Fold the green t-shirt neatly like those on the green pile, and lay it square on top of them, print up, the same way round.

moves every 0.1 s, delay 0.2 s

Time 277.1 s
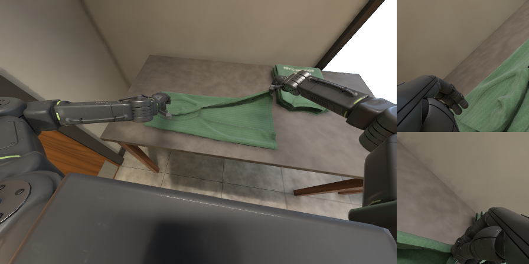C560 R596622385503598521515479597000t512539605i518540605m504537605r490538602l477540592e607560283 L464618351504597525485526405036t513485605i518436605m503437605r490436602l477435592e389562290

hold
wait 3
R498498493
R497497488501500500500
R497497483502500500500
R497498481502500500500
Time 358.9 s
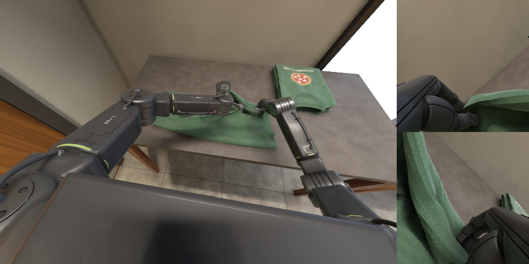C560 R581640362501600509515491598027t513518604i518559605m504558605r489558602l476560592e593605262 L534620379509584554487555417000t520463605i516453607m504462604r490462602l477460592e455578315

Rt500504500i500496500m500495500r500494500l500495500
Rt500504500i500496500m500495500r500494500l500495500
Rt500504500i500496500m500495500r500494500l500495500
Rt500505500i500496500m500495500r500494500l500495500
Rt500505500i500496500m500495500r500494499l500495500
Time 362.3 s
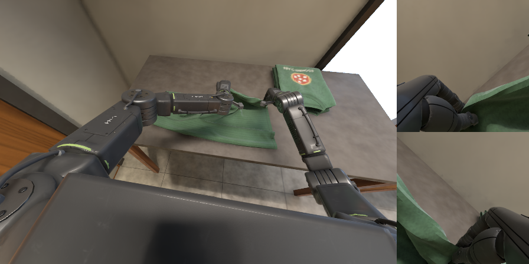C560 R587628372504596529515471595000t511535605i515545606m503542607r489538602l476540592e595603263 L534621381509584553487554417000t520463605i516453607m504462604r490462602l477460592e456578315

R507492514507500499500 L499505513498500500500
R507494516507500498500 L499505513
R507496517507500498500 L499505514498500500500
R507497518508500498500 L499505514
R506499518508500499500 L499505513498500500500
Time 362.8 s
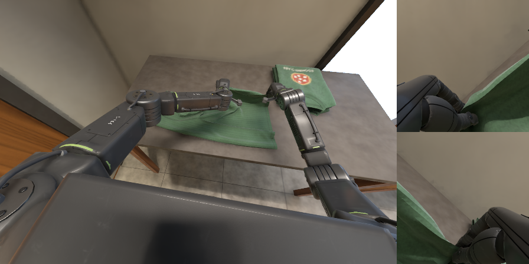C560 R591624379506592538514462591000t511535605i515545606m503542607r489538602l477540592e594601266 L534623387508586551487552415000t520463605i516453607m504462604r490462602l477460592e459578315

R506500517508500499500 L499506513
R507502516508500498500 L498506513498500500500
R507504515508500498500 L498505513
R506505514508501498500 L498504512499500500500
R505506513507501499500 L499503511499500500500
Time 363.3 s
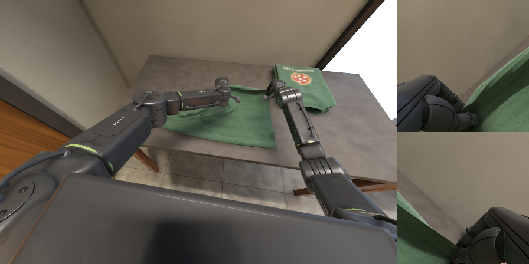C560 R594625388507587548513451586000t511535605i515544606m503542607r489538602l477540592e591600271 L534626393508587548486549414000t520463605i516453607m504462604r490462602l477460592e464578314

R504506512506501499500 L498503509
R504504510505500499500 L498502507499500500500
R502502506 L497501504
hold
hold
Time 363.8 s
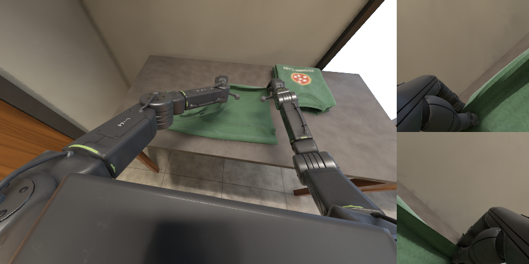C560 R596628394508582556513443581000t511535606i515544606m503542607r489538602l477540592e587599275 L534628398508588547486547413000t520463605i516453607m504462604r490462602l477460592e469578313

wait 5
Lt495483493i501514495m500500499r500499500l499499500
Lt493497498i502503499m499490502r499490502l497491502
Lt492517501i501486500m499480503r498476501l497476502
Lt491528500i499479499m500473502r499470500l500473500
Lt495529499i499482499m500481500r501482499
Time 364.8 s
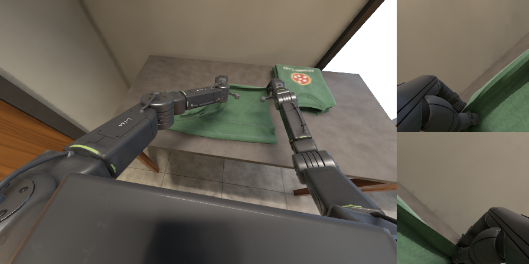C560 R596628394508582557513443581000t511535606i515544606m503542607r489538602l477540592e587599276 L534628398508588546486547413000t521464605i518452607m504459604r489459603l476458592e470578312

Lt498516499i500488498m500487499r502491499l501490498
Lt500505499r501496499l502494499
hold
Li500499500
hold
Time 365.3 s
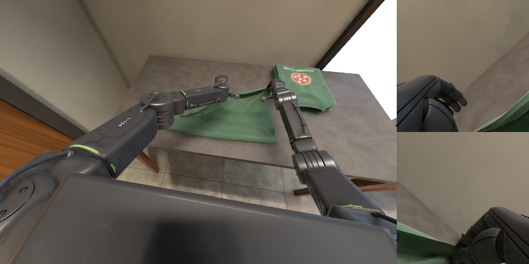C560 R597628394509582557513443581000t511535605i515544606m503542607r489538602l477540592e587599276 L534628398508588547486547413049t512492604i518430605m503430605r489431603l475429592e470578313

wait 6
L498498495498500501500
L497498492496500501500
L496497488494500501500e491494505
L496497486493500501500
L496496485492500501500
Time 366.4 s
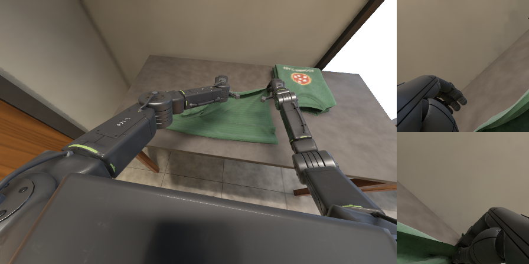C560 R597628394509582557513443581000t511535605i515544606m503542607r489538602l477540592e587599276 L534628397507590544486545412050t513492604i518429605m503429605r489429602l477427592e469577313

L496496484491500501500
L496496485492500501500
L496497488493500501500
L497498492
hold
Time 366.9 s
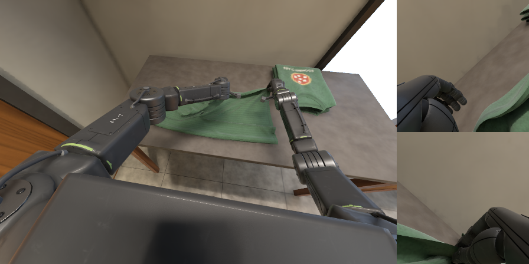C560 R597628394509582557513443581000t511535605i515544606m503542607r489538602l477540592e587599276 L532627390506594533485534407050t513492604i518429605m503429605r489429602l477427592e463575315

hold
hold
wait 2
L491495494
L482491489
L472487484
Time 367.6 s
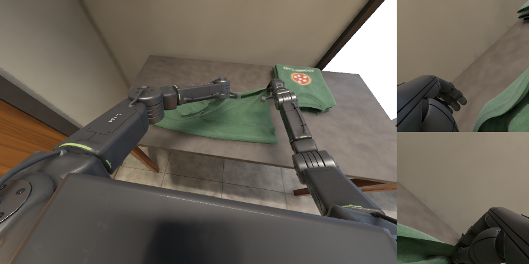C560 R597628394509582557513443581000t511535605i515544606m503542607r489538602l477540592e587599276 L532627389505595531485531406050t513492604i518429605m503429605r489429602l477427592e462575316

L467486481e458494505
L463486478e454493503
L459487476e452493500
L456491474e451495495
L455495473500500500500
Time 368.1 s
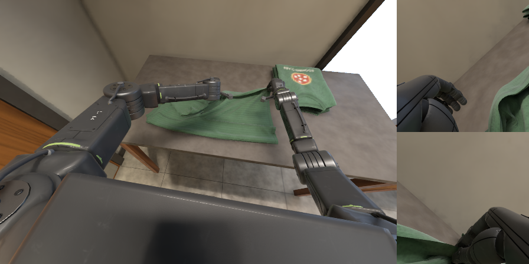C560 R597627394509582557513443581000t511535605i515544606m503542607r489538602l477540592e587599276 L520621381505595531485532406050t513492604i518429605m503429605r489429602l477427592e446573317

L454499471501500500500
L453500470
L453502470502500500500
L453503471e454497480
L454505472502500500500e457496479
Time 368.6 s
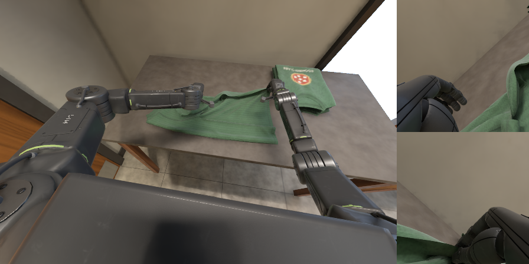C560 R597628394509582557513443581000t511535605i515544606m503542607r489538602l477540592e587599276 L500620369506594533485533407050t513492604i518429605m503429605r489429602l477427592e424572313

L456505474
L459506476502500500500
L463507477
L468508479501500500500
L474507483501500500500
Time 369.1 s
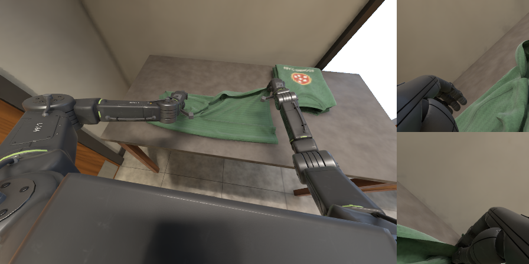C560 R597627394509582557513443581000t511535605i515544606m503542607r489538602l477540592e587599276 L481621358506593536485537408050t513492604i518429605m503429605r489429602l477427592e405571303

L483505489
L492503494
hold
hold
hold
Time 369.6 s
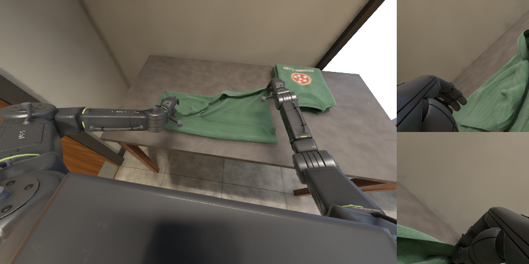C560 R597627395509582557512443581000t511535605i515544606m503542607r489538602l477540592e587599276 L473624353506593537485538409050t513492604i518429605m503429605r489429602l477427592e396570295

hold
hold
hold
L501499500
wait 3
L504500505498500500500t500498500i500502500m500503500r500502500l500502500
L509500511496500501500t500494500i500503500m500501500
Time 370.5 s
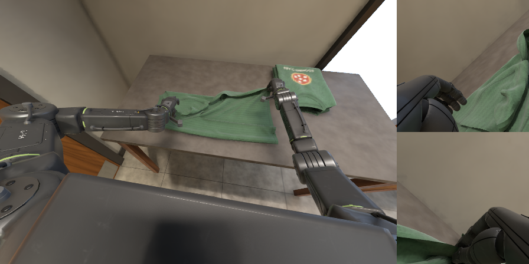C560 R597627394509582557513443581000t511535605i515544606m503542607r489538602l477540592e587599276 L473624353506593537485538408050t513492604i518429605m503429605r489429602l477427592e396571295

L514501517495500501500t500498500i500502500m500502500r500502500
L516503519494500501500l500501500e520497519
L516505520492500501500
L516507519491500501500
L515509518491500502500
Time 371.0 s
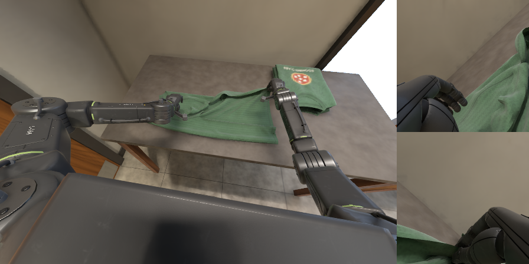C560 R597627394509582557513443581000t511535605i515544606m503542607r489538602l477540592e587599276 L478625359505595531485531406045t513489604i518432605m503432605r489431602l477430592e401570300

L515510516492500502500
L513511515492500502500
L512513512492500501500
L509515510492500501500
L507517507493500501500
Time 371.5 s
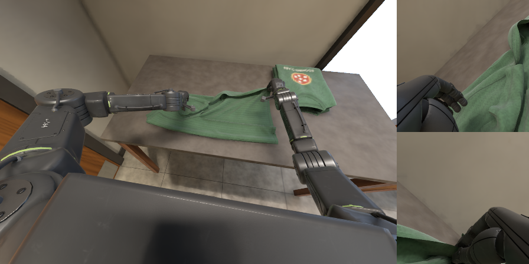C560 R597627394509582557513443581000t511535605i515544606m503542607r489538602l477540592e587599276 L484630367503598517484517403045t513489604i518432605m503432605r489431602l477430592e410570307

L505517505495500501500
L503516503496500501500
L502511501
hold
hold
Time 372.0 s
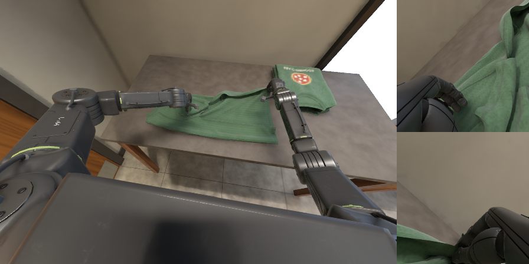C560 R597627394509582557513443581000t511535605i515544606m503542607r489538602l477540592e587599276 L487638370501600508484508402045t513489604i518432605m503432605r489431602l477430592e417572310

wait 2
Lt500497500i500503500m500503500r500503500l500502500
Lt500495500i500505500m500505500r500505500l500504500
Li500505500m500505500r500505500
Lt500496500i500505500m500505500r500505500l500504500
Lt500497500i500505500m500505500r500505500l500504500
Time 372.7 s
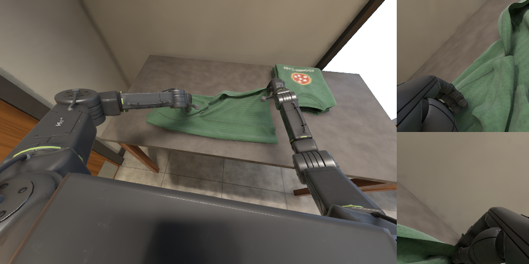C560 R597627394509582557513443581000t511535605i515544606m503542607r489538602l477540592e587599276 L487639370501600507484507402038t513486604i518435605m503435605r489435602l477433592e418573310

Lt500497500i500504500m500505500r500505500l500504500
Lt500496500i500504500m500505500r500505500l500504500
Li500504500m500505500r500505500l500504500
Lt500496500i500504500m500505500r500505500l500504500
Lt500497500i500504500m500505500r500505500l500505500
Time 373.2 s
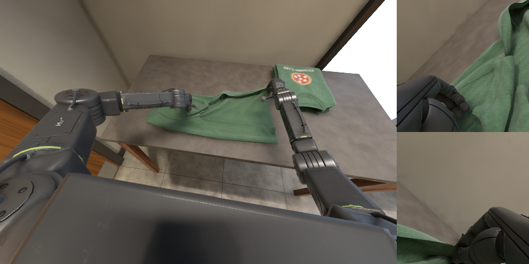C560 R597627394509582557513443581000t511535605i515544606m503542607r489538602l477540592e587599276 L487639370501600507484507402026t513481604i518442605m503443605r489443602l477439592e418573310

Lt500496500i500504500m500505500r500505500l500505500
Lt500496500i500504500m500505500r500506500l500506500
Lt500496500i500505500m500506500r500506500l500506500
Lt500496500i500505500m500506500r500506500l500506500
Lt500496500i500505500m500506500r500506500l500506500
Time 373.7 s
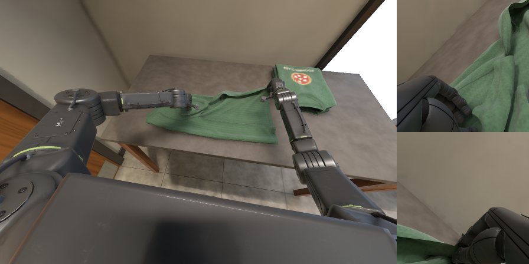C560 R597627394509582557513443581000t511535605i515544606m503542607r489538602l477540592e587599276 L487639370501600507484507402014t513476604i518449605m503451606r489451602l477447592e418573310

Lt500496500i500505500m500506500r500506500l500506500
Lt499496500i500505500m500506499r500506500l500506500
Lt499496500i500505499l500506500
Lt500495500i500506499
Lt500495500m500501500
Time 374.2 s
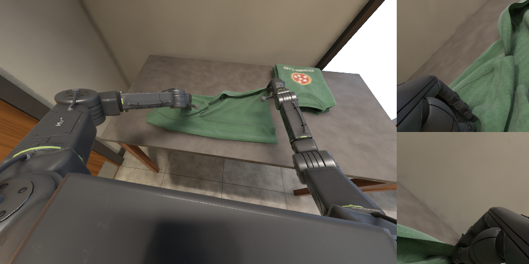C560 R597627394509582557513443581000t511535605i515544606m503542607r489538602l477540592e587599276 L487639370501600507484507402000t513470604i518456606m503461605r489460603l476457592e418573310

Lt500495500i500503499
Lt500494500
Lt500493499
Lt501492499i499500500
Lt501489496i499504499m501503499
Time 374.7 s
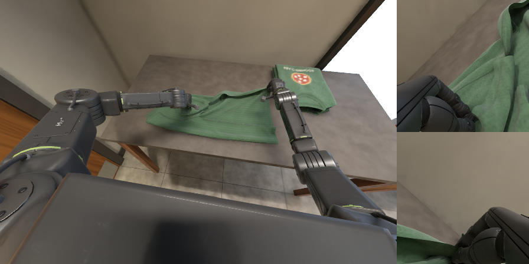C560 R597627394509582557513443581000t511535605i515544606m503542607r489538602l477540592e587599276 L487639370501600507484507402000t512467606i518459605m503461606r489462603l477460592e418573310

Lt502483493i499508497m501505498
Lt502478491i499513495m501507497
hold
hold
Lt502485493i495507496
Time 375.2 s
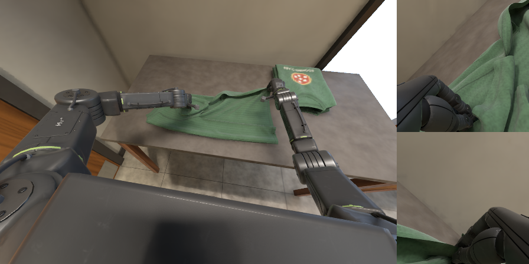C560 R597627394509582557513443581000t511535605i515544606m503542607r489538602l477540592e587599276 L487639370501600507484507402000t513459604i521460605m503462606r489462603l477460592e418573310

hold
hold
Li497509496
hold
Lm501505496
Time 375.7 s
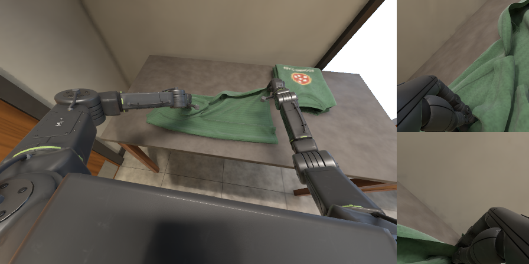C560 R597627394509582557513443581000t511535605i515544606m503542607r489538602l477540592e587599276 L487639370501600507484507402000t512457603i519460605m503462606r489462603l477460592e418573310

Li500511495
hold
hold
Lt502487494i497509496
hold
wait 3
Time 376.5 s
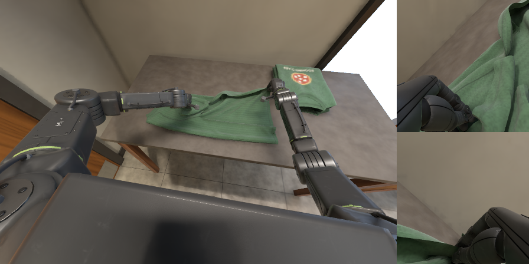C560 R597627394509582557513443581000t511535605i515544606m503542607r489538602l477540592e587599276 L487639370501600507484507402000t512455603i518459605m504461605r489462603l477460592e418573310

hold
L498495501501500500500
L497492503503500499500
L496488505505500499500e496494500
L496486506506500499500
L494484507507500499500
L494484508508500499500t501508502i499499500m500497500r500496500l500498500
L495484508508500499500l500496500
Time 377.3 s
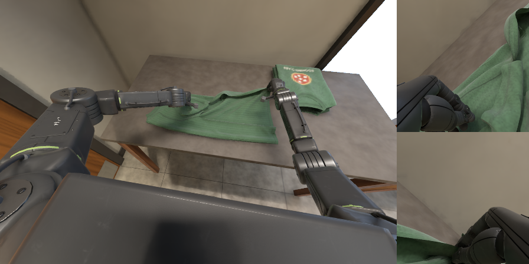C560 R597627394509582557513443581000t511535605i515544606m503542607r489538602l477540592e587599276 L486635372502599512484512402000t512455603i518459605m504461605r489462603l477460592e416571310

L495484508507500499500t501506502i499500500
L495486507506500499500t502498499i499504498m500501499
L496488506505500499500i499505498m500501499
L498493503504500499500
Lt502497499
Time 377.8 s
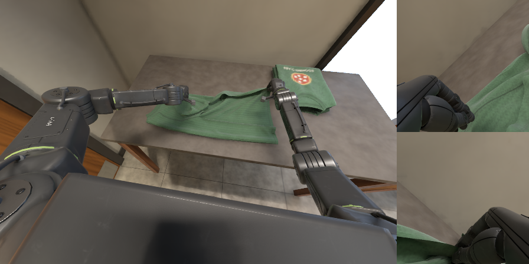C560 R597628394509582557513443581000t511535605i515544606m503542607r489538602l477540592e587599276 L483628376503597523484523404000t512456602i518459605m503460605r489458603l477456592e413570309

hold
L500499499t502498499
Lt502498499
hold
Lt502497499
hold
hold
Lt502498499
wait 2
Lt502497498i499505498
Lt502496498
Lt502494498i499506498m501502499
Lt502492497i499507497
